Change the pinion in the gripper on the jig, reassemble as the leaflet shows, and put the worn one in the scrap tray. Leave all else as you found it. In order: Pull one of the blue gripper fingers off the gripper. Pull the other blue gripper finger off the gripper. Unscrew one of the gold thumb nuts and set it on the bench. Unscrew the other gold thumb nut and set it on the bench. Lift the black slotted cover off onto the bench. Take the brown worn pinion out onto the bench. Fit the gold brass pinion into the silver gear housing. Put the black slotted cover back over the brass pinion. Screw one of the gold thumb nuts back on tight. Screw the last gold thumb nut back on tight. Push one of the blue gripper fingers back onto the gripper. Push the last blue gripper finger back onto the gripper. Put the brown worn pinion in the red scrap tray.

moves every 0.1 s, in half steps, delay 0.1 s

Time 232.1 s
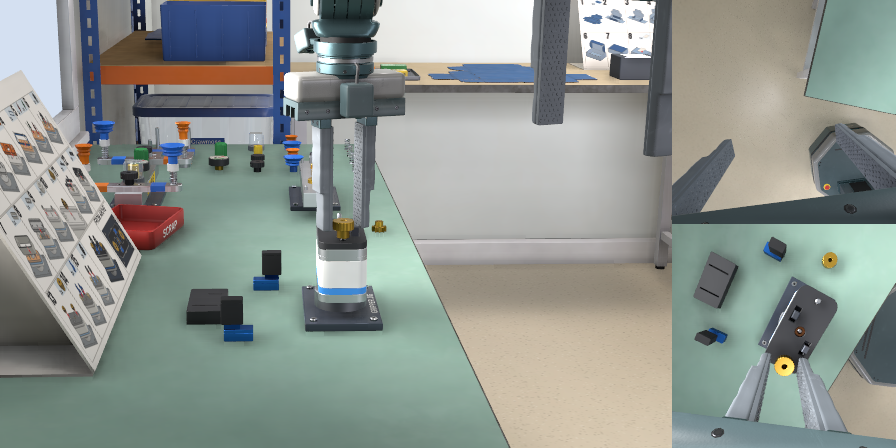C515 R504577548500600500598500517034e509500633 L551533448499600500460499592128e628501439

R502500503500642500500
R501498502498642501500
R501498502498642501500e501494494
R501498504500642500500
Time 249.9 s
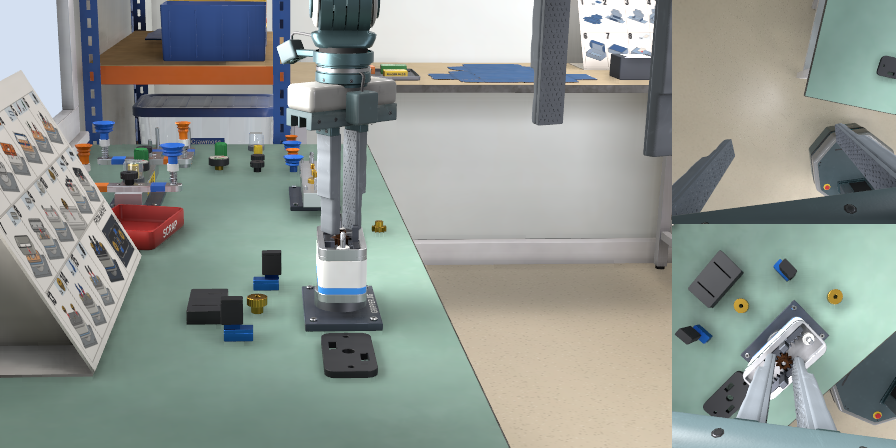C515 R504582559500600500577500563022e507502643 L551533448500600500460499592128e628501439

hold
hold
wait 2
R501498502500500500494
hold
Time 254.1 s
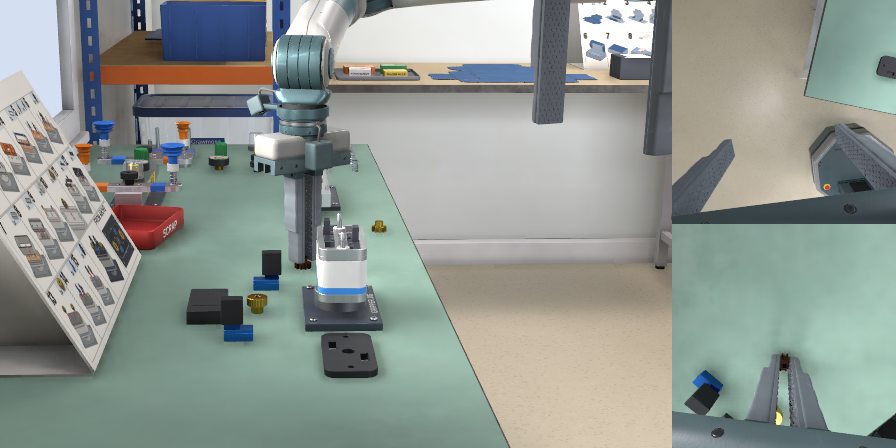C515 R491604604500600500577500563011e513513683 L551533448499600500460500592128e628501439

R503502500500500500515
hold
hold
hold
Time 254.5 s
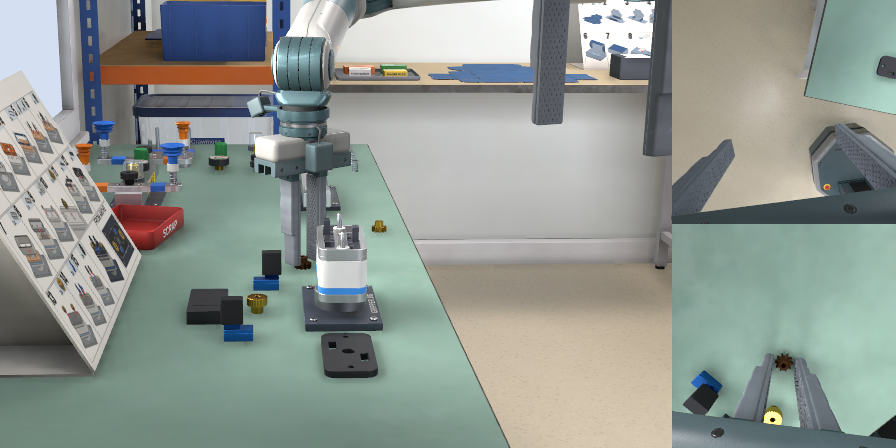C515 R491605604500600500577500563026e512513683 L551533448500600500460500592128e628501439

R502488503
R503474505
R510460517
R521454536
R538454566
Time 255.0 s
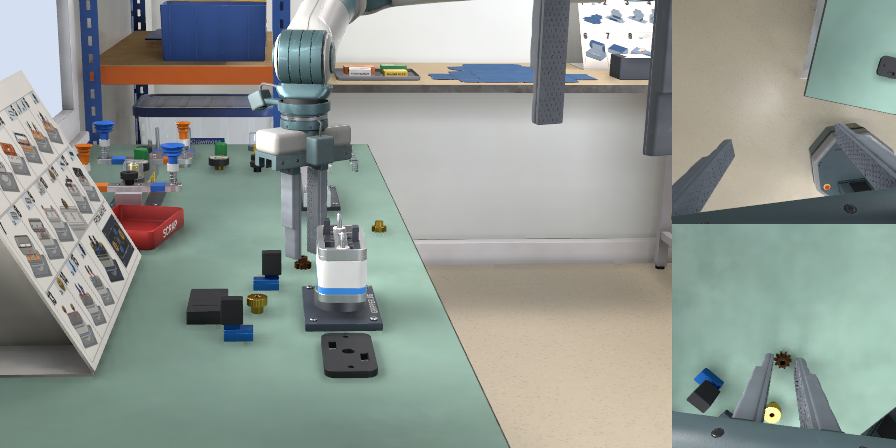C515 R492602604500600500577500563026e513512684 L551533448500600500460500592128e628501439

R553460595
R566468615
R575478628e565482621
R578488633
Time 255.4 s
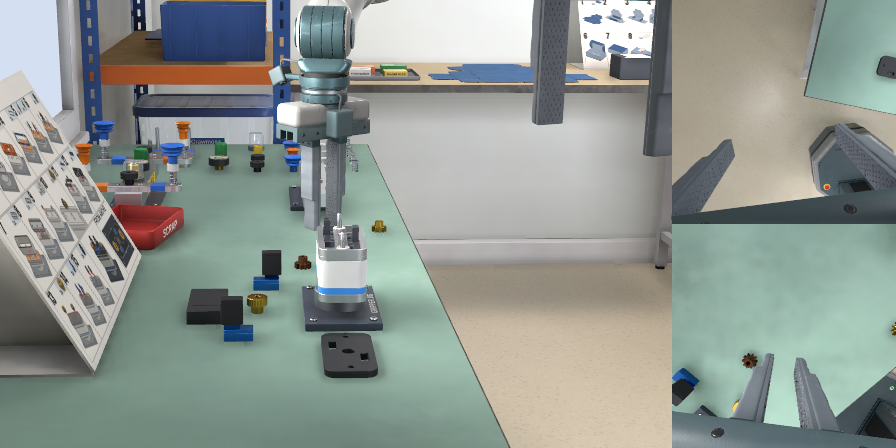C515 R499595618500600500577500563026e519508699 L551533448500600500460499592128e628501439

R581498634
R577508627
R568518616
R554526592
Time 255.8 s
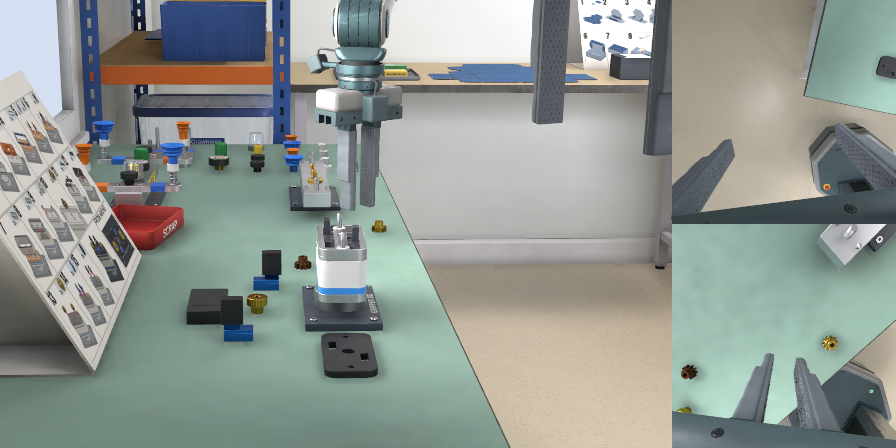C515 R513594642500600499577501563026e537507725 L551533448499600500460499592128e628501439

R537532562
R523528535
R512518516
hold
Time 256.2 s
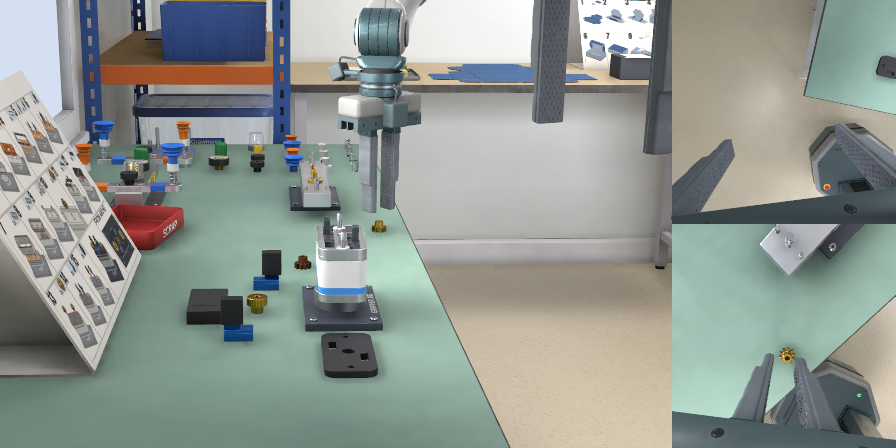C515 R519599653500600500577500563026e544508731 L551533448500600500460500592128e628501439

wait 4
R502498499
hold
hold
R502502499500516500500
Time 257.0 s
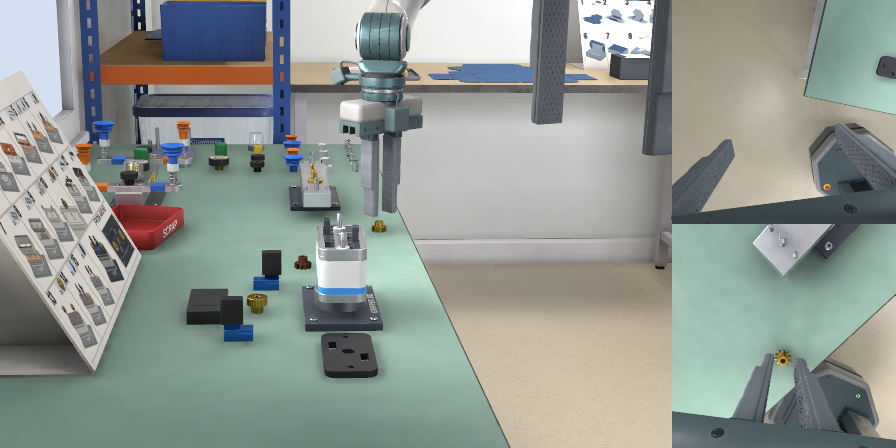C515 R520600653500600500577500563026e544508731 L551533448500600500460500592128e628501439

R502506499500534500500
R500512497500546500500
R499514498500546500500
R499518498500534500500
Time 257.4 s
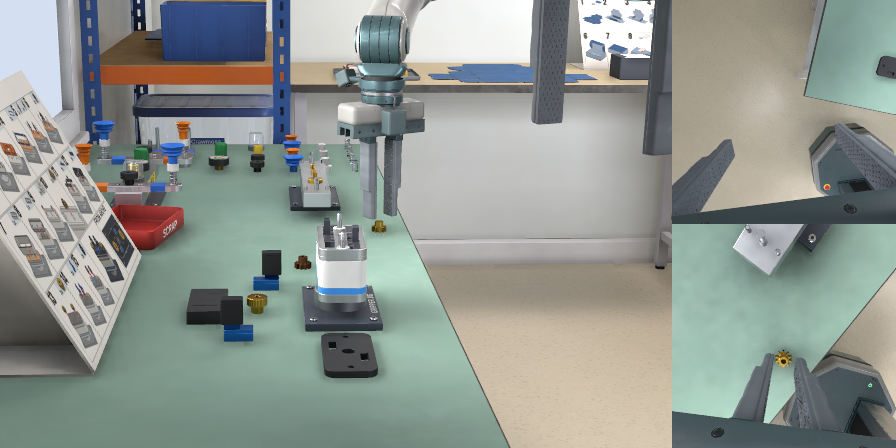C515 R519602653501600500589500545026e543509730 L551533448500600500460500592128e628501439

R500518500
hold
R503506500
hold
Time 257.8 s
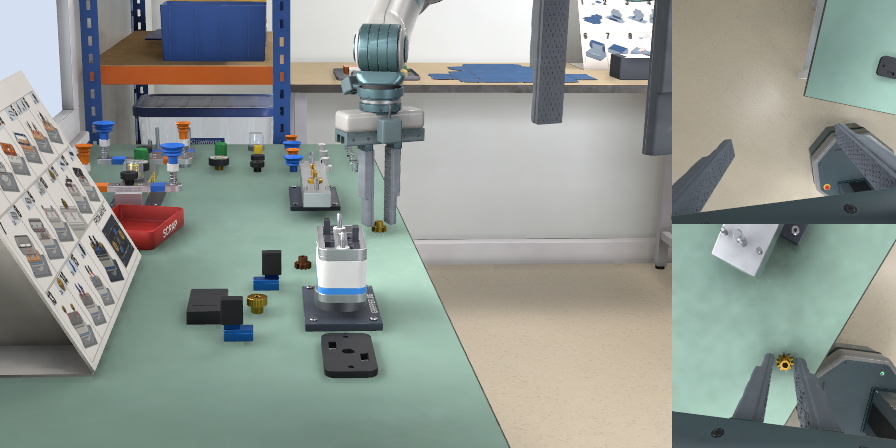C515 R519604652501600500593500538026e542510730 L551533448500600500460500592128e628501439

hold
hold
R501498502500502500494
hold
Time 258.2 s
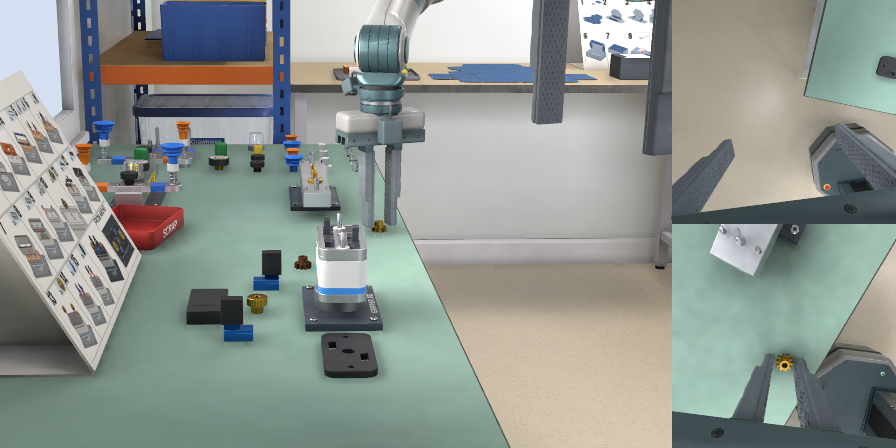C515 R519604652501600500593500538025e542510730 L551533448500600500460500592128e628501439

R501498502500500500494
hold
R503498500501500502495
hold
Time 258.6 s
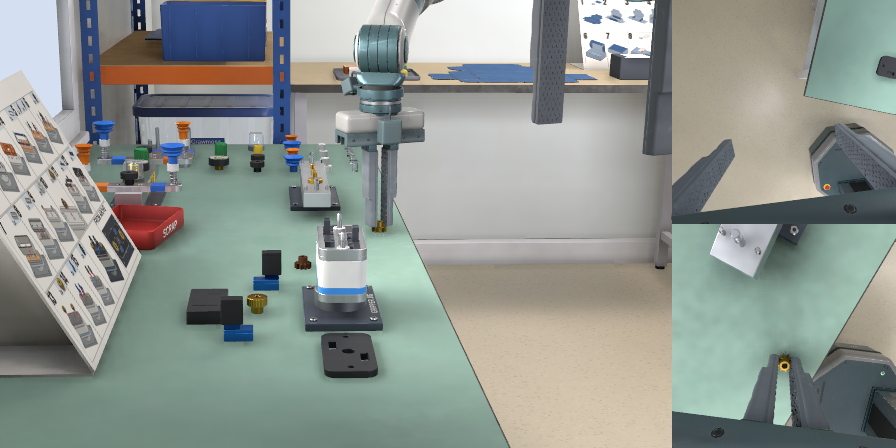C515 R519604653500600500593500537011e543510730 L551533448500600500460500592128e628501439

R503498500500500500496
hold
R502496499
R500480497
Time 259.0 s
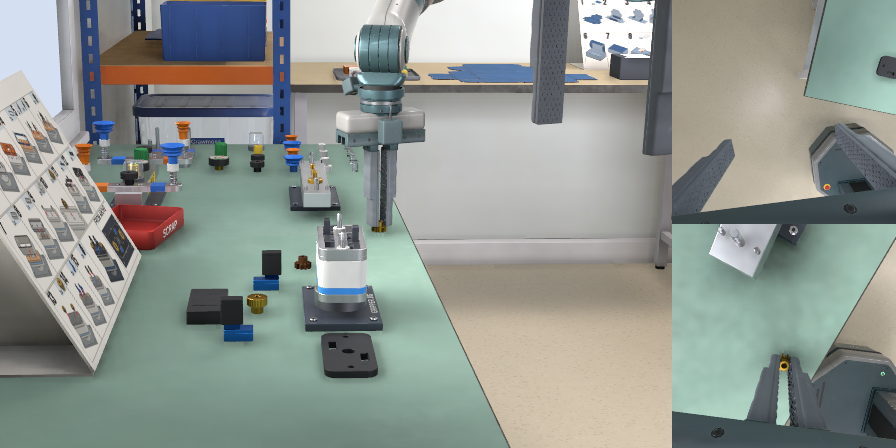C515 R519604653501600500593499537011e543511730 L551533448500600500460500592128e628501439

R499462488e491484494
R495442462498498501500
R490430431500494500500
R485424400500490500500
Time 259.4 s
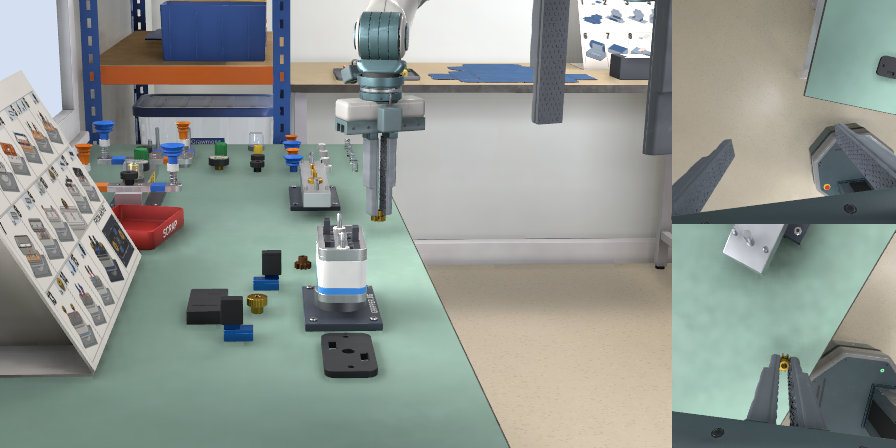C515 R519598649500600500593500538011e542509729 L551533448500600500460500592128e628501439

R482426375500488500500
R477432359500486500500e403472378
R478440353500486500500
R476444350500486500500
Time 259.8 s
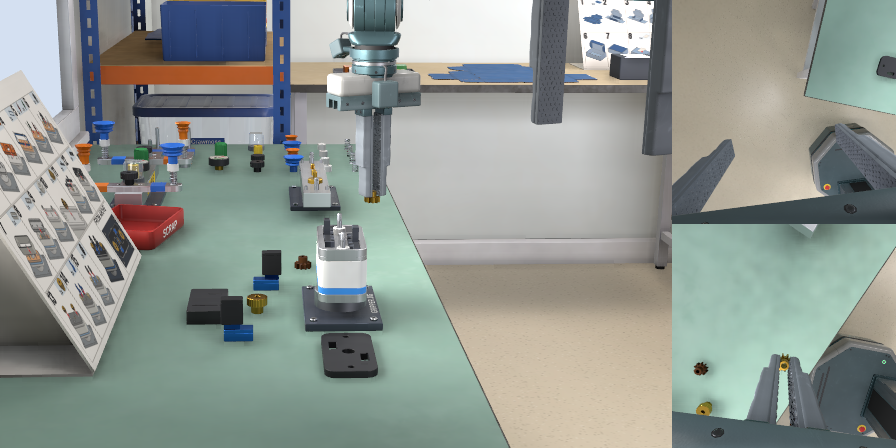C515 R514585625501600500589499545011e524504708 L551533448500600500460500592128e628501439

R476448347498486501500
R475452345498484501500
R475456345498484501500e445476345
R477460344498486501500
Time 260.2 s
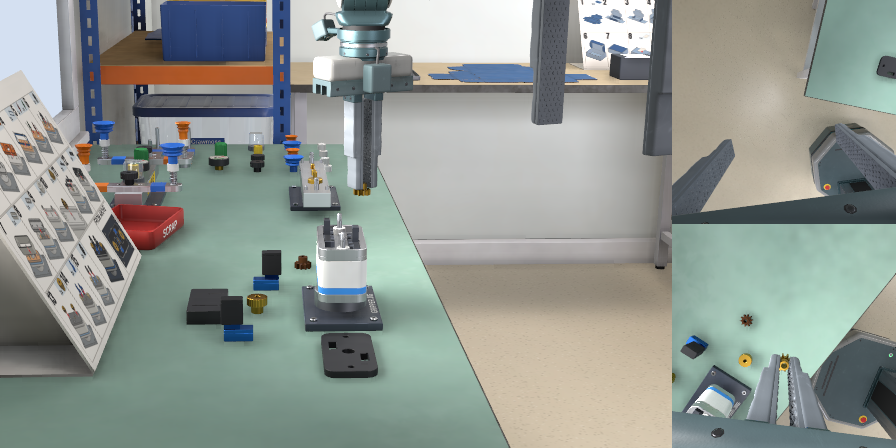C515 R511578603501600500585499552011e515501690 L551533448500600500460500592128e628501439

R476464343498486501500
R478470346498486501500
R478476353498488501500
R481490374
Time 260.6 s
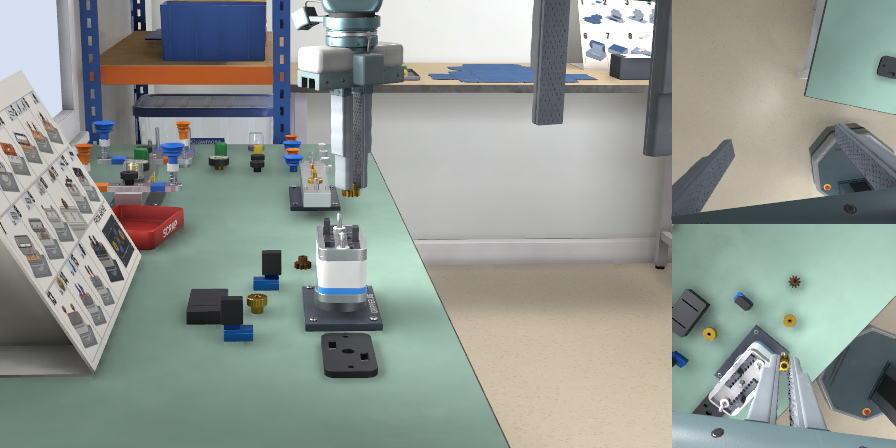C515 R506572573501600501580499559011e508497658 L551533448500600500460500592128e628501439

R484504398498494501500
R489520434
R493530466
R497534490
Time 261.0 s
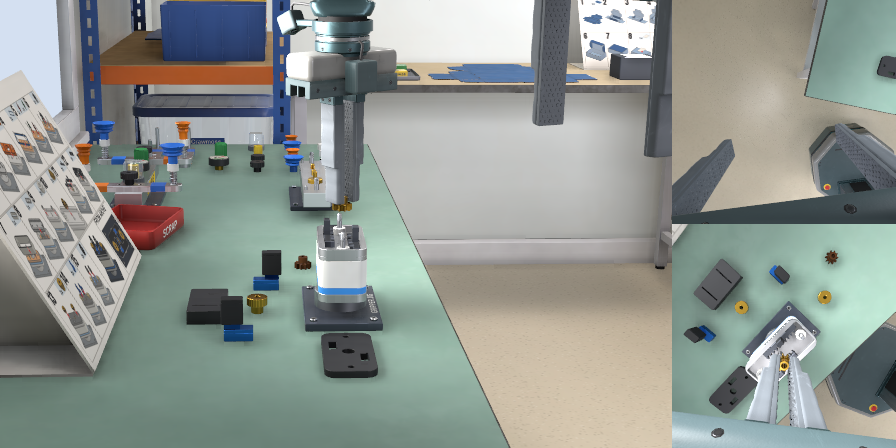C515 R504574559501600501579499562011e507499644 L551533448500600500460499592128e628501439

R499530498
R501520502
hold
hold
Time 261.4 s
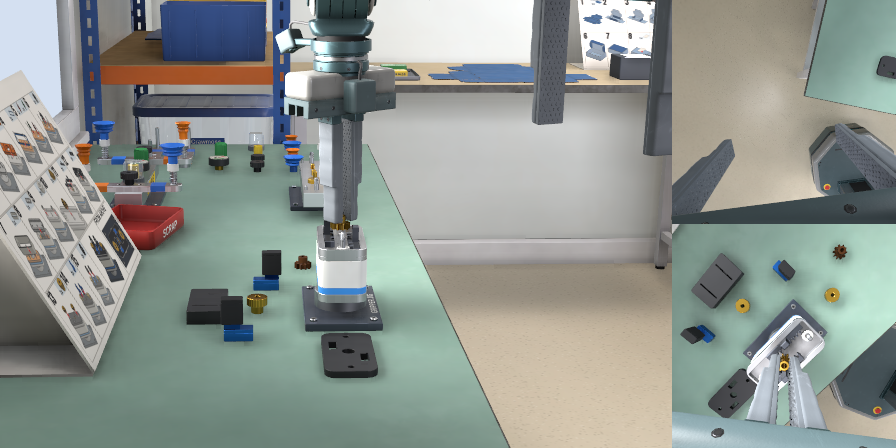C515 R503579559501600500579499561011e507502643 L551533448499600500460500592128e628501439

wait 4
R501498504
hold
hold
hold
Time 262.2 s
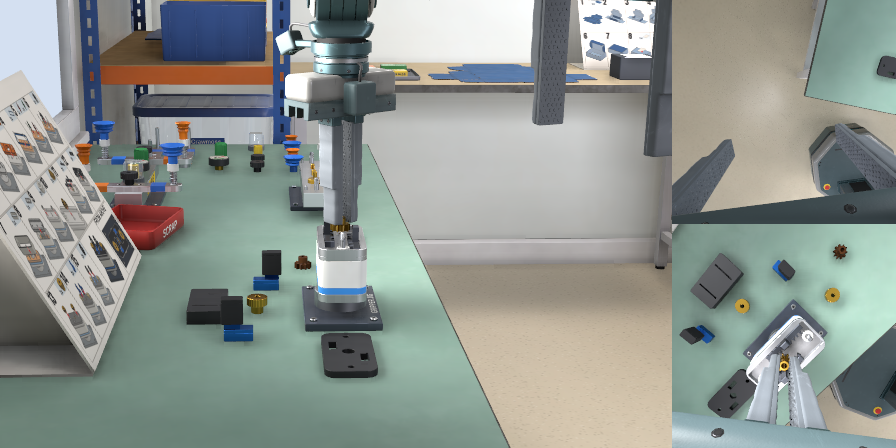C515 R503579559501600500579499561011e507502643 L551533448500600500460499592128e628501439

R502500503498498501500
R503502505500496503500
R503504505
R502504503500496500500
R501506502
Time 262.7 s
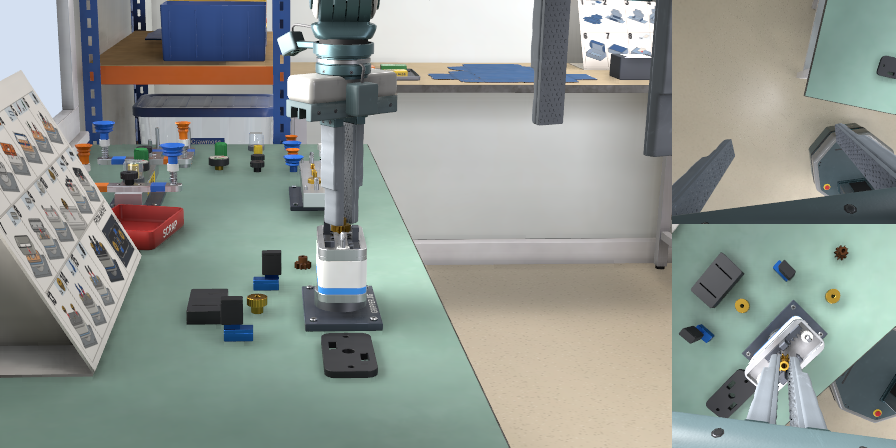C515 R504579559499600500578500563011e507502644 L551533448500600500460499592128e628501439

R501506502
R500504503
hold
hold
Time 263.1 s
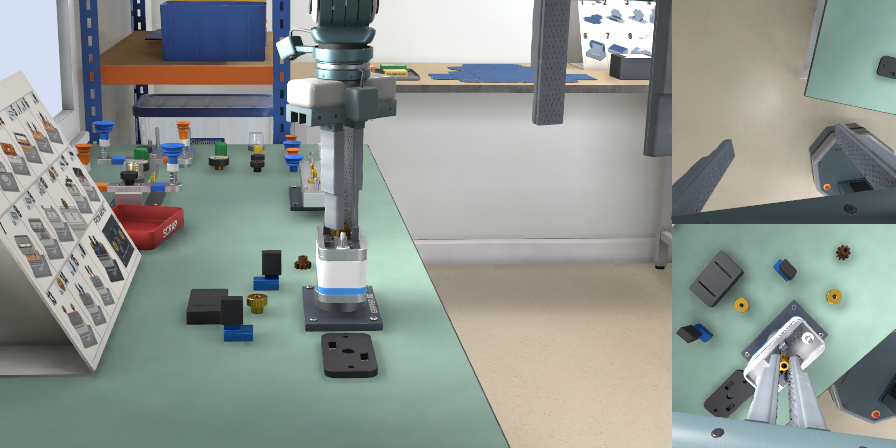C515 R504580559500600500577500564011e507503644 L551533448500600500460499592128e628501439

hold
hold
R502504503
R501510502500502500500
R502514503
